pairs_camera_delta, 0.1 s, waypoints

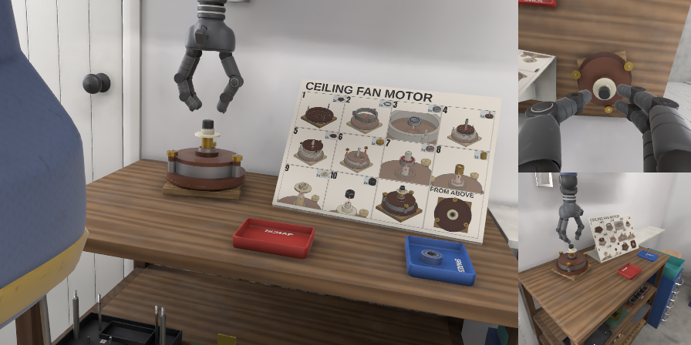R -115 -158 1109, -7 96 26, -97 -13 22, 41, tips 0 -34 177, 15 29 178, -15 29 178. Base. Camera 350, 7 -96 -26

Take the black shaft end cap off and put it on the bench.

position x=-1 y=+0 z=+0 rotation rx=-0.1 ry=+0.2 rz=-0.1 grip=-7 thumb thumb_x=+0 thumb_y=+6 thumb_z=-1 index index_x=+0 index_y=-4 index_z=-1 middle middle_x=+0 middle_y=-4 middle_z=-1 | base forward=+0 left=+1 turn_left=+0.0
